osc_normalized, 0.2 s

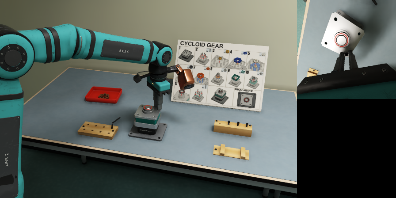R 571 -428 109, 0 0 -100, 81 59 0, 14. Camera -499 -557 749, 86 14 -49, 15 -99 -1

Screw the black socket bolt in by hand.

[0.000, 0.000, 0.000, -0.001, -0.001, 0.623, 0.75]
